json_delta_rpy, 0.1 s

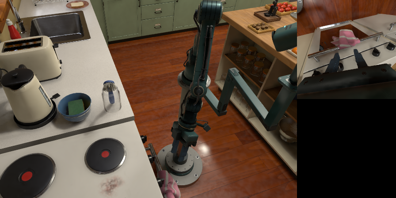R 268 388 894, 33 29 -90, -10 96 27, 45. Camera 524 800 1646, -23 -69 -69, -95 32 0

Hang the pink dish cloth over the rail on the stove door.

{"arm": {"position": {"x": -5.6, "y": -1.1, "z": 6.5}, "rotation": {"roll": 0.8, "pitch": 1.0, "yaw": 0.4}}}
